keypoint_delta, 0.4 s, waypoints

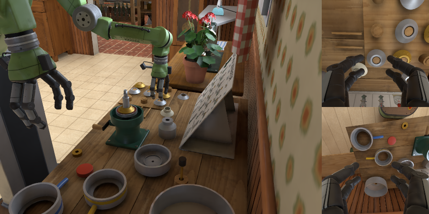R -253 302 515, 16 98 -6, 37 0 93, 72, tips 18 -44 147, 18 44 147, -18 44 147, -18 -44 147. L -1 516 1057, -2 100 0, 29 1 96, 51, tips 18 33 146, 18 -33 146, -18 -33 147, -18 33 147. Base. Camera 574, 0 48 88, 100 -1 0

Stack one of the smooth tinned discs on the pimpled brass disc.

R500500500497500495501500504t500500500i500500500m500500500r500500500 L499535501502499498505500506t500500500i500500500m500500500r500500500 B500500500
